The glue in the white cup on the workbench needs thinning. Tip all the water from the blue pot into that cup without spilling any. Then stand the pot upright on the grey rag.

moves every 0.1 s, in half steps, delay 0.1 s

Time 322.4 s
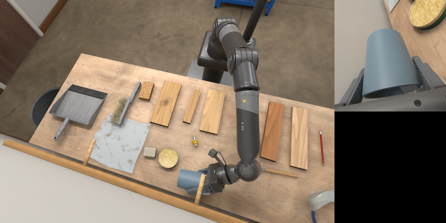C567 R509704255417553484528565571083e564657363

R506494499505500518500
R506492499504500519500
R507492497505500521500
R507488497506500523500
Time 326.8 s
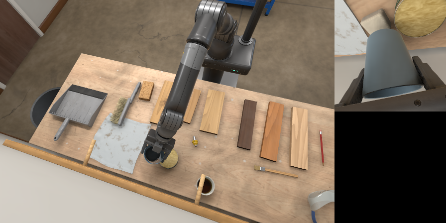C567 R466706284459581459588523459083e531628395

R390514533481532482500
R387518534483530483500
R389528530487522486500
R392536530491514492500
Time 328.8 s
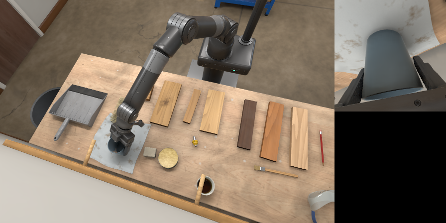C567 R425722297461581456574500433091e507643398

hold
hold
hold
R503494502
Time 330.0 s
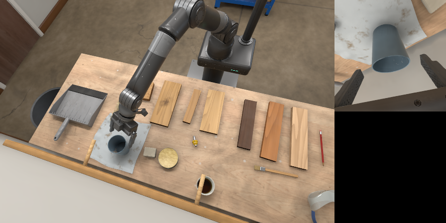C567 R432704305460581456574500433110e515629407

R516444519
R509470508
hold
R500496500
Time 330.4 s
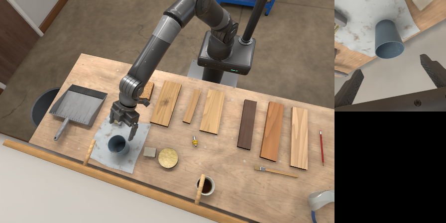C567 R436691309461581456574500433110e519623413

hold
hold
hold
hold
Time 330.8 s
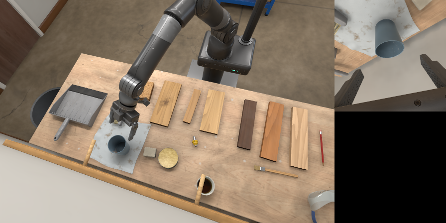C567 R436691309461581456574500433110e519623413

hold
hold
hold
hold
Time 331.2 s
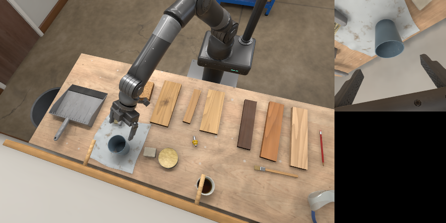C567 R436691309461581456574500433110e519623413

hold
hold
hold
hold
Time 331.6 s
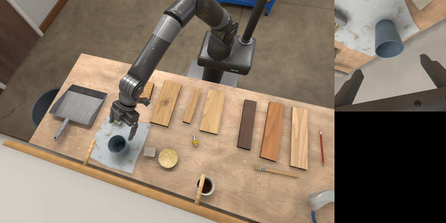C567 R436691309461581456574500433110e519623413

hold
hold
hold
hold
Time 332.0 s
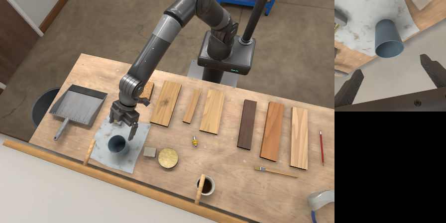C567 R436691309461581456574500433110e519623413

done
